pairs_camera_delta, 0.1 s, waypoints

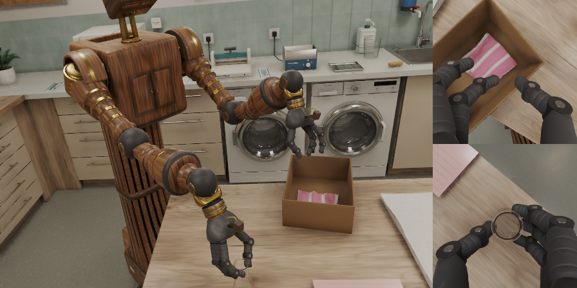R 62 308 901, 42 91 3, -75 36 -55, 29, tips 0 -21 143, 23 18 145, 0 26 147, -23 16 144. L 290 26 1179, 20 97 9, -89 22 -40, 20, tips 0 23 145, 23 -49 147, 0 -15 147, -23 -49 147. Camera 827, -9 -88 -47

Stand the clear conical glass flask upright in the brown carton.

R: position x=-1 y=-17 z=-8 rotation rx=-0.1 ry=+0.4 rz=+0.0 grip=-14 thumb thumb_x=+0 thumb_y=+15 thumb_z=-5 index index_x=+0 index_y=-6 index_z=-2 middle middle_x=+0 middle_y=-17 middle_z=-5 ring ring_x=+0 ring_y=-4 ring_z=-1 | L: position x=+0 y=+0 z=+0 rotation rx=+0.4 ry=-0.3 rz=+0.0 grip=+1 thumb thumb_x=+0 thumb_y=+0 thumb_z=+0 index index_x=+0 index_y=+1 index_z=+0 middle middle_x=+0 middle_y=+1 middle_z=+0 ring ring_x=+0 ring_y=+0 ring_z=+0
